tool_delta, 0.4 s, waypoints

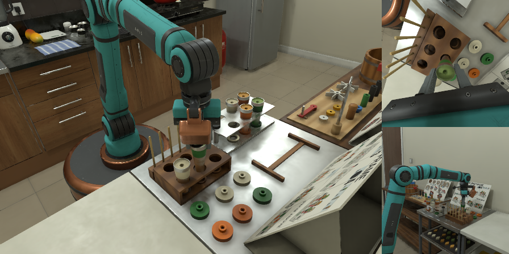R -3 431 553, 0 100 0, 100 0 -7, 43. Camera 570, -3 56 83, 100 5 0

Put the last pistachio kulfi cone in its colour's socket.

R559515450500500500490
